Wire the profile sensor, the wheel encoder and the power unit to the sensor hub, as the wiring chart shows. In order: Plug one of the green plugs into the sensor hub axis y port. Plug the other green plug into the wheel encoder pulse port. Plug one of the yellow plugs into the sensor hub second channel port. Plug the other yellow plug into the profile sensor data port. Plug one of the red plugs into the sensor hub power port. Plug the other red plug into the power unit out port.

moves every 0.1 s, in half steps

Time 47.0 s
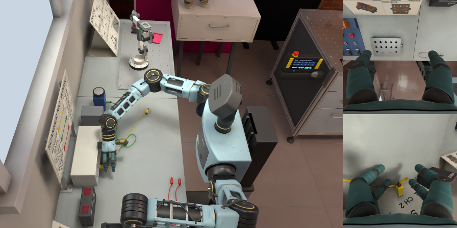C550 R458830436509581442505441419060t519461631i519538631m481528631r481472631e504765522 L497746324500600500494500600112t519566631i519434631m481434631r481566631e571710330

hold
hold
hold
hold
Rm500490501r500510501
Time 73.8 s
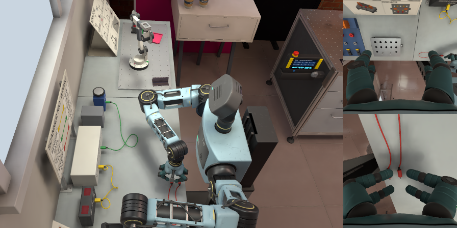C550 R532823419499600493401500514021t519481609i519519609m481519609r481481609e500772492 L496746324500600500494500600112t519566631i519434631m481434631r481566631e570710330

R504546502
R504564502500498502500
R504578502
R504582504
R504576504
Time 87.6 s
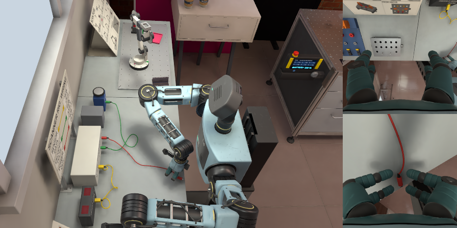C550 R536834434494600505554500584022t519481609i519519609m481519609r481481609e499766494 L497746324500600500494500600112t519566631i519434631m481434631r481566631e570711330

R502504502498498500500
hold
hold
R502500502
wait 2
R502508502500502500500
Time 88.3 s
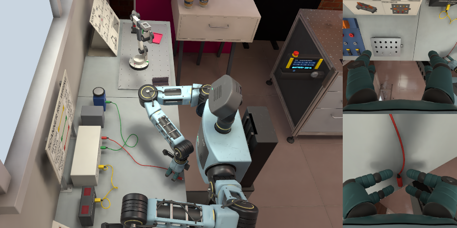C550 R537834434494600504553500585022t519481609i519519609m481519609r481481609e499766494 L496746324500600500494500600112t519566631i519434631m481434631r481566631e570711330

R502516502500504498500
R502530502500508498500
R500542502500510498500
R500546502500510500500
R502542502
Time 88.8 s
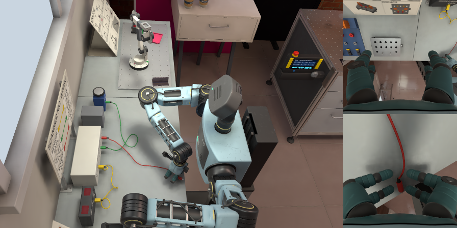C550 R536840434495600504557499582022t519481609i519519609m481519609r481481609e499769494 L496746324500600500494500600112t519566631i519434631m481434631r481566631e570711330

R502532502
R502520502498502500500
hold
R502506502m500501501r500500501
hold
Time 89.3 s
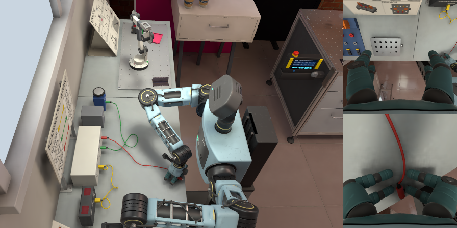C550 R537844434495600504558500581022t519481609i519519609m481518608r481481608e499771494 L497745324500600500494500600112t519566631i519434631m481434631r481566631e570711330

hold
Rr500499502
Rm500502502
Rr500499503
Rm500502503
Rr500498503
Rr500498503
Rt500505500i500495500m500496502r500504502
Rm500496501r500504501
Rt500505500i500495500m500496501r500504501
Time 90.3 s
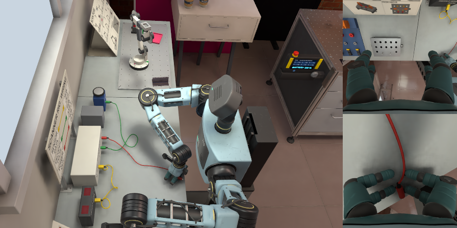C550 R537844434495600503559500581017t519483609i519517609m481517608r481484608e499771494 L497746324500600500494500600112t519566631i519434631m481434631r481566631e570711330

Rt500505500i500495500m500496501r500504501
Rt500505500i500495500m500501501r500499501
Rt500505500i500495500
Rt500505500i500495500
Rt500505500i500495499
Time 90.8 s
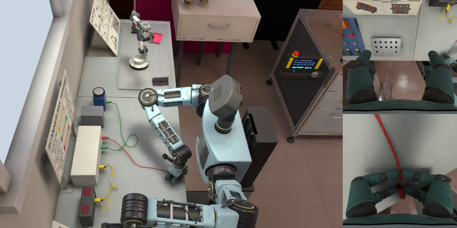C550 R537844433495600504559500581003t519491609i519510610m481514608r481486608e499771494 L497746324500600500494500600112t519566631i519434631m481434631r481566631e570711330

Rt500505500i500494500
Rt500502499i500499499
Rt500506494i500490492m500491495r500509495
Rt500512489i500482483m500483487r500517487
Rt500515485i500477476m500479481r500521481
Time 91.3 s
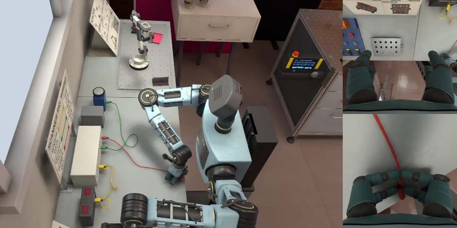C550 R537844434495600504558500581000t519494609i519508609m481512607r481488607e500771494 L496746324500600500494500600112t519566631i519434631m481434631r481566631e570711330

hold
Ri500479478m500481483r500519483
hold
Rt500513489i500481480
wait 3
R500498502
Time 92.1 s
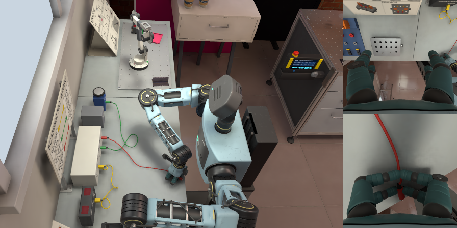C550 R537844434495600504558500581000t519496607i519506607m481512606r481489606e500771494 L497745324500600500494500600112t519566631i519434631m481434631r481566631e570711330

R500494502
R499480506500504502500
R493466513500508502500
R477456532500526500500
R457452555500546500500
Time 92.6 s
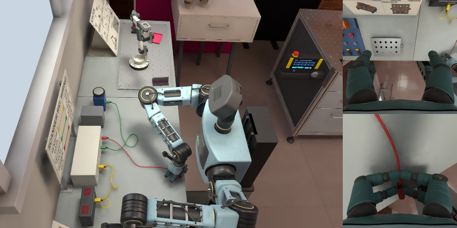C550 R535840435495600504562500578000t519496607i519506607m481512606r481489606e499769496 L496746324500600500494500600112t519566631i519434631m481434631r481566631e570711330

R438452579500566500500
R425454596500580500500
R416458605502588500500
R414464607502592500500
R412474607502592500500i500480480
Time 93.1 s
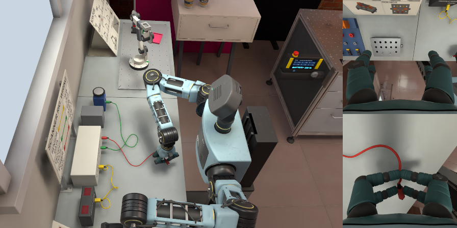C550 R521831452498600506593500537000t519496607i519506607m481512606r481489606e504764522 L496745324500600500494500600112t519566631i519434631m481434631r481566631e570711330

R412486607502594500500e570484618
R410494608502594500500e570486599
R410498606502594502500
R408500604502594502500
R408498602502594502500
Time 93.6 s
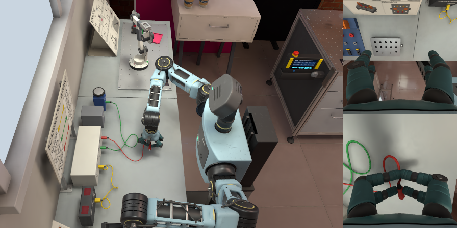C550 R503830473502600506597499475000t519496607i519506608m481512606r481489606e518761543 L497745324500600500494500600112t519566631i519434631m481434631r481566631e570710330

R408498600502594502500
R407500598502594502500
R407500596502594502500m500481483
R405502594502592502500e518496514
R403504592500592502500e509494507
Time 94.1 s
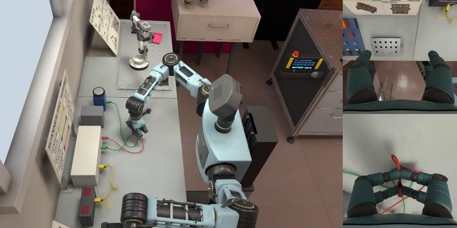C550 R484830492506600504562500422000t519496607i519506608m481510606r481490606e526761550 L496745325500600500494500600112t519566631i519434631m481434631r481566631e570710330

R403508590500592502500i500480479
R400514589502590502500m500482483r500518483
R402518580502584502500
R406520562502566502500
R416520541502546502500
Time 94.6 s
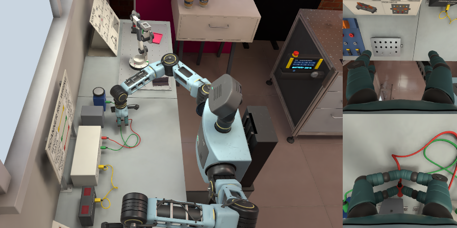C550 R464832508508600500508500400000t519496607i519506608m481510606r481490606e523762548 L496745325500600500494500600112t519566631i519434631m481434631r481566631e570710330

R436516523502526502500
R457510508
R476504502
R490502499
hold
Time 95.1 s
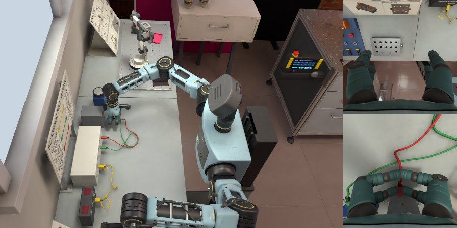C550 R455834510508600500496501400000t519496607i519506608m481510606r481490606e519763543 L496745325500600500494500600112t519566631i519434631m481434631r481566631e571710330

hold
hold
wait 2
R514498501
R529500505
R550500517498498502500
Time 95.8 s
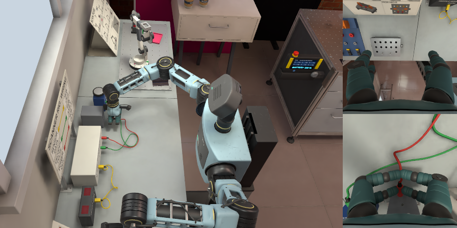C550 R456835510507600501497501400000t519496607i519506608m481510606r481490606e519763544 L496745325500600500494500600112t519566631i519434631m481434631r481566631e571710330

R568504531498494502500
R579506550498490502500
R585510562498486500500
R577516563498486500500
R564522554498488500500
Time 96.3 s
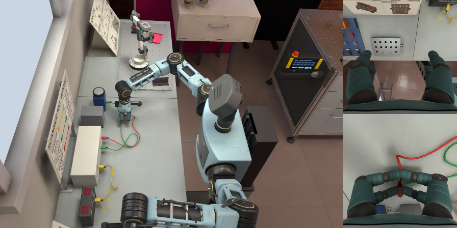C550 R470836519505600500503500400000t519496607i519506608m481510606r481490606e533763555 L497745325500600500494500600112t519566631i519434631m481434631r481566631e570710330

R542528538
R524534522
R511530509
R504524504
hold
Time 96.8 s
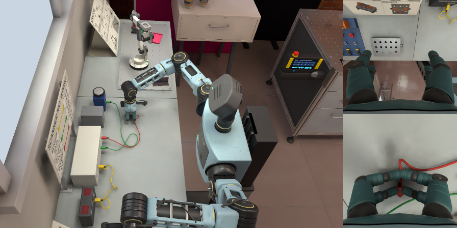C550 R475842524505600500506499400000t519496607i519506608m481510606r481490606e538764557 L496745325500600500494500600112t519566631i519434631m481434631r481566631e570710330

R502508500
hold
hold
hold
hold
hold
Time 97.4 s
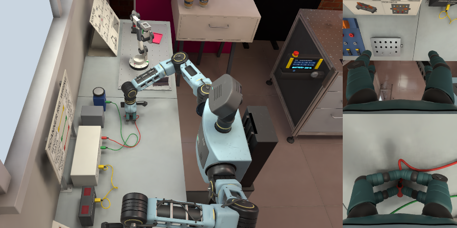C550 R475843524505600500506499400000t519496607i519506608m481510606r481490606e538765557 L497745325500600500494500600112t519566631i519434631m481434631r481566631e570710330

Rt500511490i500481480m500483484r500518484
Rt500503495i500490489m500490492r500510492
Rt500491501i500505498m500502500r500498500
Rt500486502i500513501m500509503r500491503
Rt500486503i500514502m500510503r500490503
Rt500492501i500513502m500510503r500491503
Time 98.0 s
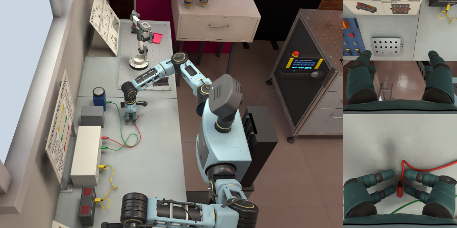C550 R475843524505600500506499400019t519482609i519517609m481518609r481482609e538765557 L496745325500600500494500600112t519566631i519434631m481434631r481566631e570710330

Ri500506501m500504501r500497501
Ri500501500m500501500
Rm500499500
Ri500498500
hold
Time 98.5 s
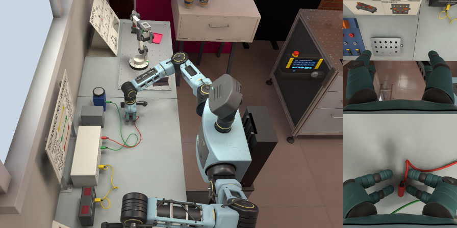C550 R475843524505600500506499400023t519480609i519520609m481520609r481480609e538765557 L496745325500600500494500600112t519566631i519434631m481434631r481566631e570710330

hold
hold
hold
hold
R504500500502504500500
R504500498502510498500e492494497
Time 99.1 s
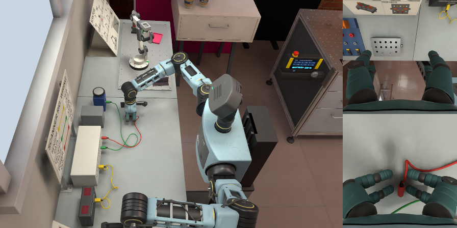C550 R476843524505600500505500400022t519480609i519519609m481519609r481480609e538765557 L496745325500600500494500600112t519566631i519434631m481434631r481566631e570710330

R505500493502520496500
R505500491502526496500
R505502491500526496500
R505502493500522496500
hold
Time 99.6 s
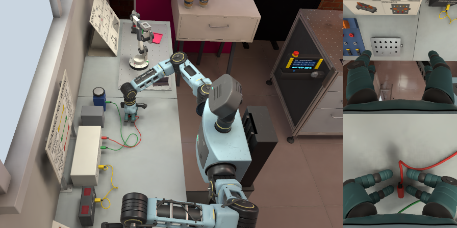C550 R476844523508600499490500401022t519480609i519519609m481519609r481481609e537764556 L496745325500600500494500600112t519566631i519434631m481434631r481566631e570710330

hold
hold
hold
hold
R504500500499500490500t500504500i500495500m500495500r500505500
R506502497498500480500
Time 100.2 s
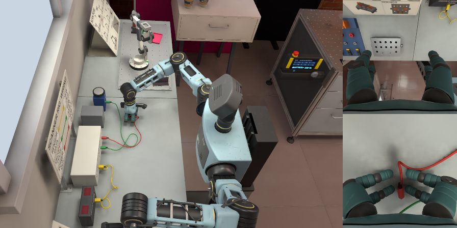C550 R476844523509600499488500401020t519481609i519518609m481518609r481482609e536764556 L497745325500600500494500600112t519566631i519434631m481434631r481566631e570710330

R504502498498500480500t500504500i500495500
Rt500504501i500495501m500496501r500504501
Rt500504500i500495500m500496501r500504501
Rt500505500i500495500m500501501r500499501
Rt500505500i500495500
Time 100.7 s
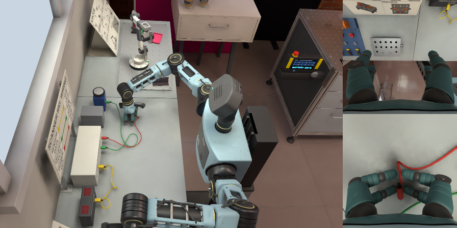C550 R477843522517599498488501401006t519488609i519510609m481513609r481486609e533765554 L497745324500600500494500600112t519566631i519434631m481434631r481566631e570710330

Rt500505501i500495500
Rt500505500i500495500
Rt500505499i500496499
Rt500507495i500489492m500492496r500508496
Rt500512488i500481482m500483488r500517488
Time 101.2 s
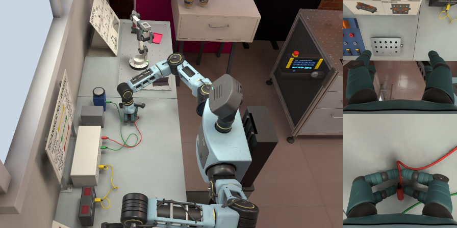C550 R477843522517598499488501401000t519492610i519508611m481512607r481487607e533765554 L497745324500600500494500600112t519566631i519434631m481434631r481566631e570710330

Rt500516483i500476473m500478480r500522480
Ri500477475m500480481r500521481
Rt500515485
Rt500512489i500480480
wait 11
R502500500
R502498500
R502492500
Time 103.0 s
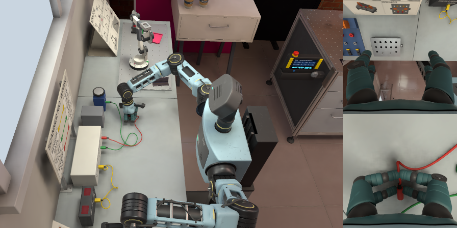C550 R477844522518598499488501401000t519495607i519505607m481511607r481488607e533765554 L496745325500600500494500600112t519566631i519434631m481434631r481566631e570710330

R500476498
R496456496500498502500t500512490i500482482m500481483r500519483
R482434484501494506500t500509493i500485487m500484488r500516488
R465426469501488510500t500507496i500488491m500488492r500512492
R441442452501484514500
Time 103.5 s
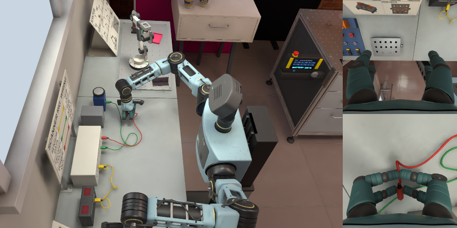C550 R474835520515599499491500400000t519494607i519505608m481512608r481488608e533763554 L497745325500600500494500600112t519566631i519434631m481434631r481566631e570710330

R423470439502482516500t500509494i500486488m500486489r500515489e435490458
R414502444501484514500t500510491i500483484m500483486r500517486
R415520456501488510500t500512490i500482482m500482484r500519484
R431524475t500513488i500480479m500480481r500520481
R452518487i500480478m500480480r500521480
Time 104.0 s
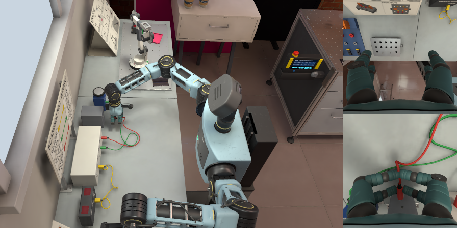C550 R458834511508600501500501400000t519495608i519505608m481511608r481488608e520763545 L496746324500600500494500600112t519566631i519434631m481434631r481566631e570710330

R476508496
R490502499t500513488
Rt500511490i500482482m500482484r500518484
Rt500509493i500485487m500486488r500515488
R500498500500500502500t500506496i500489492m500489493r500511493
Rm500490493r500510493
R502498502
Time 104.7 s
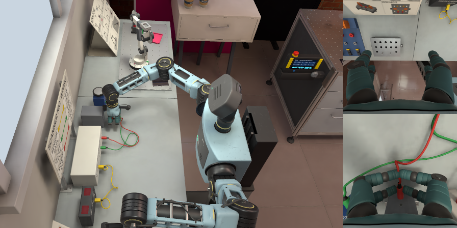C550 R455835510507600501501501400000t519494608i519505609m481512608r481488608e518763543 L496745325500600500494500600112t519566631i519434631m481434631r481566631e571710330

Rm500489492r500511492
hold
hold
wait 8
R498498498
R494498499500502500500
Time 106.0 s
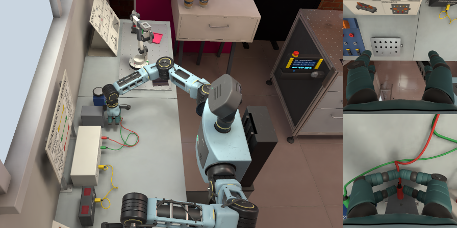C550 R455835510507600501501501400000t519494608i519506609m481512608r481488608e518763543 L496745325500600500494500600112t519566631i519434631m481434631r481566631e571710330

R486498497
R480496498498502500500
R478496498
R476498498
R478498498
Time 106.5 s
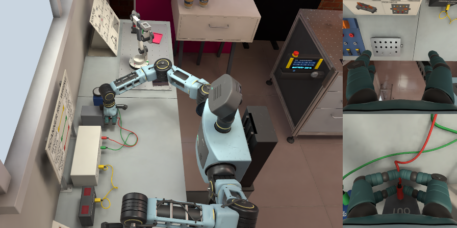C550 R451835510507600500500500400000t519494608i519506609m481512608r481488608e516764540 L497745325500600500494500600112t519566631i519434631m481434631r481566631e571710330

R478498498500500502500
R478498498500500504500t500508494i500486488m500487490r500513490
R480500500t500510492i500484486m500485488r500516488
R482500500t500511490i500483483m500483485r500517485
Rt500512489i500481481m500481483r500519483
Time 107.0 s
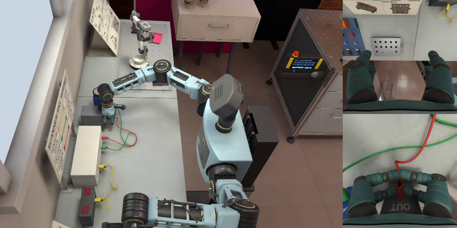C550 R448835510506600500500500400000t519495608i519505609m481511608r481488608e514764538 L497745325500600500494500600112t519566631i519434631m481434631r481566631e570710330

Rt500513488i500480478m500480481r500520480
Rt500514487i500479477m500479479r500521479
Rm500480480
Rt500513488
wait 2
R498500500
R504500500500500500500
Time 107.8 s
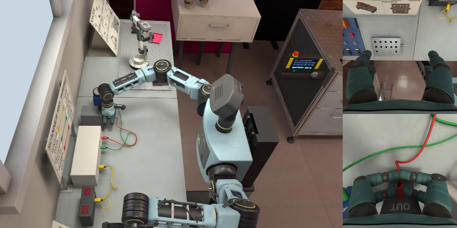C550 R448835510505600500500500400000t519495607i519505608m481511608r481488608e514764538 L497745325500600500494500600112t519566631i519434631m481434631r481566631e570710330

hold
R504500500
Rr500521480
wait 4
Rt500511490i500482481m500482483r500519483
Rt500502496i500493491m500491492r500510492
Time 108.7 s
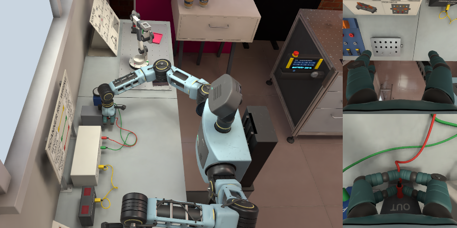C550 R448835510505600500500500400000t519495607i519505608m481511608r481488608e515764539 L496745325500600500494500600112t519566631i519434631m481434631r481566631e570710330

Rt500491501i500508499m500503499r500498499
Rt500487502i500514501m500508501r500493501
Rt500487503i500515502m500508502r500492502
Rt500493501m500507502r500493502
Rt500498500i500504500m500503501r500497501
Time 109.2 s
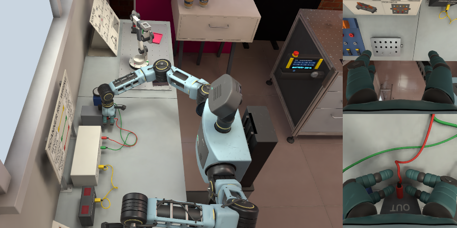C550 R448835509505600500500500400022t519480609i519519609m481519609r481481609e515764539 L496745325500600500494500600112t519566631i519434631m481434631r481566631e571710330

hold
Ri500499500m500499500r500501500
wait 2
R506488501t500491503i500509503m500509503r500491503
R514476503t500482511i500519511m500519511r500481511
R534456501
R556444498
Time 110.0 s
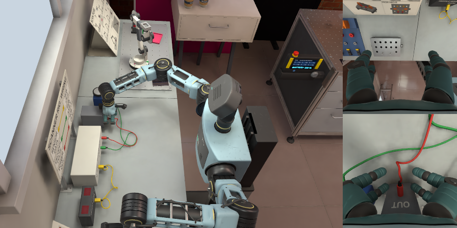C550 R450832510505600500500500400051t519465618i519533618m481533618r481467618e516763541 L496745325500600500494500600112t519566631i519434631m481434631r481566631e571710330

R590442495500500502500e558474558
R618446492500500504500e577478565
R639452488t500499500e591480567
R649456487498500502500
R653458484498500502500
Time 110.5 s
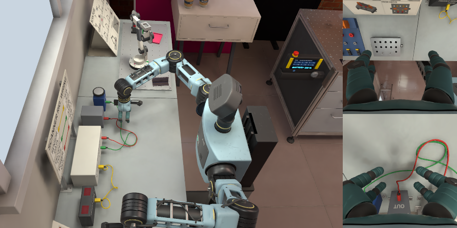C550 R472821508502600501500501400059t519462620i519538620m481538620r481462620e532759554 L497745325500600500494500600112t519566631i519434631m481434631r481566631e571710330

R647462485498500502500
R624468489
R594476493500500500500
R558486496
hold
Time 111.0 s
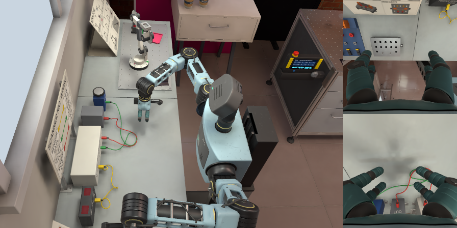C550 R494815506499600500500500400060t519462620i519538620m481538620r481462620e548759561 L497745325500600500494500600112t519566631i519434631m481434631r481566631e570710330

R512498499
hold
hold
hold
hold
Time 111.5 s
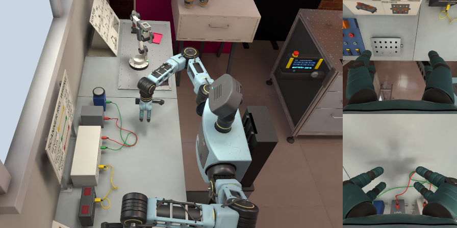C550 R495815506500600500500500400060t519462620i519538620m481538620r481462620e548759561 L496745325500600500494500600112t519566631i519434631m481434631r481566631e570710330

hold
hold
hold
hold
hold
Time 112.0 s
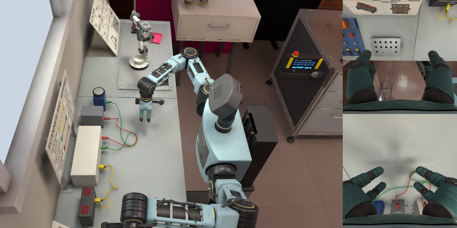C550 R495815506500600500500500400060t519462620i519538620m481538620r481462620e548759561 L496745325500600500494500600112t519566631i519434631m481434631r481566631e570710330

done
